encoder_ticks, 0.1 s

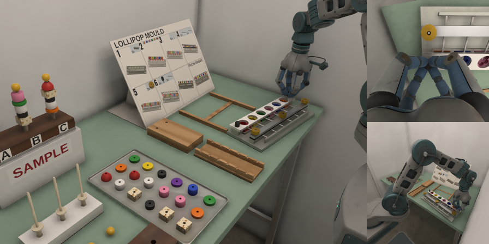R joints 51 -15 28 98 0 54 -75, 490 -374 912, 0 0 -100, 79 61 0, 10, tips 0 -13 157, 14 0 157, 0 15 157, -15 0 157. Torso joints 586. Base. Camera 143 758 1434, 51 -68 -52, -79 -62 4
2634,1879,2365,3162,2051,2664,1200,10,0,-13,157,14,0,157,0,15,157,-15,0,157,586,0,0,2048

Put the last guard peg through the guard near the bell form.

2634,1879,2369,3164,2051,2658,1200,0,0,-3,152,-4,0,147,1,-1,148,1,1,148,586,0,0,2048
